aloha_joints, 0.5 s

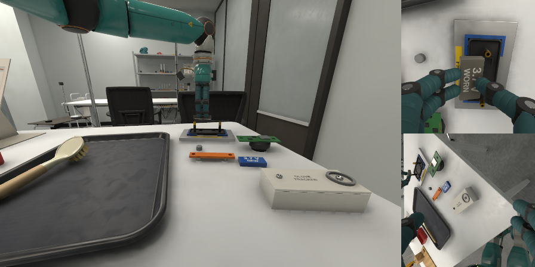R joints 155 116 -119 124 -53 59 -40, 437 -258 960, 23 60 -77, -27 -72 -64, 109, tips 0 -64 145, 12 63 146, -12 62 147. L joints 112 56 -73 69 -87 91 56, 636 216 845, 0 0 -100, 95 32 0, 17, tips 0 17 144, 12 -16 146, -12 -17 145. Torso joints 356. Base. Head 22 17. Camera 178 35 922, 88 36 -29, 38 -92 0
[1.951, 0.983, -1.280, 1.207, -1.516, 1.590, 0.984, 0.13, 0.000, 0.017, 0.144, 0.012, -0.016, 0.146, -0.012, -0.017, 0.145, 2.708, 2.027, -2.073, 2.160, -0.922, 1.024, -0.706, 0.87, 0.000, -0.064, 0.145, 0.012, 0.063, 0.146, -0.012, 0.062, 0.147, 0.356, 0.000, 0.000, 0.000, 0.390, 0.299]

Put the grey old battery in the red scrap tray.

[1.883, 1.204, -1.250, 1.486, -1.494, 1.572, 0.890, 0.02, 0.000, 0.012, 0.143, 0.012, -0.013, 0.145, -0.012, -0.015, 0.145, 2.708, 2.028, -2.073, 2.160, -0.922, 1.024, -0.705, 0.87, 0.000, -0.064, 0.145, 0.012, 0.063, 0.147, -0.012, 0.062, 0.147, 0.356, 0.000, 0.000, 0.000, 0.393, 0.297]
